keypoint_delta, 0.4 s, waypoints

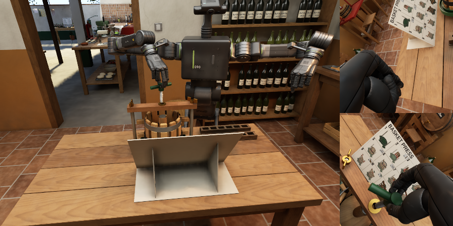R -45 304 897, 1 100 0, 53 -1 -85, 17, tips 15 29 124, 24 60 126, 6 62 125, -10 43 56, -22 42 51. L 535 319 832, 0 100 0, 76 0 65, 0, tips 21 -44 80, 18 -48 125, 6 -43 74, -10 -40 67, -22 -39 59. Base. Camera 664, -1 45 89, 100 2 0

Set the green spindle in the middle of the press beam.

R499510502509500486493500512t503525492i498487495m499490495r500499500l501499501 L500500500t500500501i500499500m500500500r500500500l500500500 B500500500
